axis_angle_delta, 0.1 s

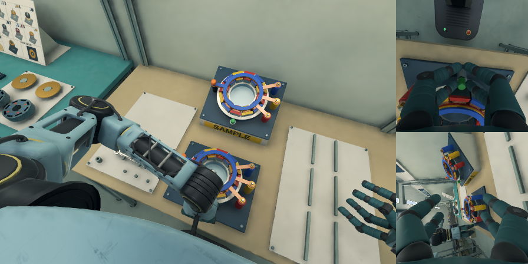R 364 -288 1065, 53 80 -26, -14 -22 -97, 69, tips 19 -43 131, 19 43 131, -19 42 131, -19 -42 131. L 219 60 945, 0 0 -100, -11 99 0, 1, tips 19 10 129, 19 -8 128, -19 -14 131, -19 14 130. Base. Camera 117 25 1530, 51 21 -83, 38 -93 0

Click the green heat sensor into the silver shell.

right position: 0.0 0.0 0.0; gripper: 6.9; thumb: 0.0 0.0 0.0; ring: 0.0 0.0 0.0
left position: 0.2 0.0 0.3; rotation: -0.30 -0.85 0.43 0.2; gripper: 0.2; thumb: 0.0 0.0 0.0; index: 0.0 -0.1 0.1; middle: 0.0 0.7 -0.2; ring: 0.0 -0.6 -0.2
base: 0.0 0.0 0.0
